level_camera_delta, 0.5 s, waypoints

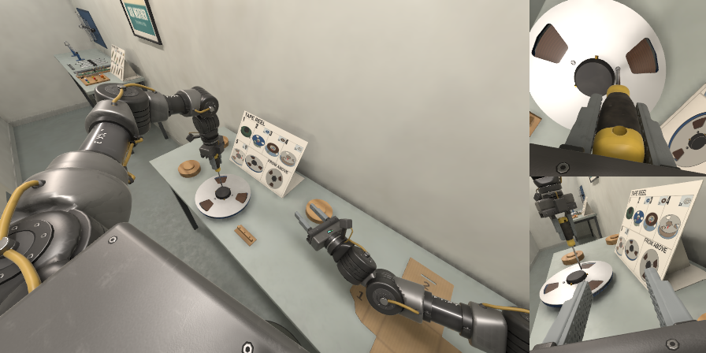R 139 540 355, -50 9 86, 87 0 50, 55. L -213 562 620, 0 100 0, 34 0 94, 33. Base. Head 30 46. Camera 751, 0 72 69, 100 0 0

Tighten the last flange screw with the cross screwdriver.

R500500500500500500500 L501500503499377500468 B500500500
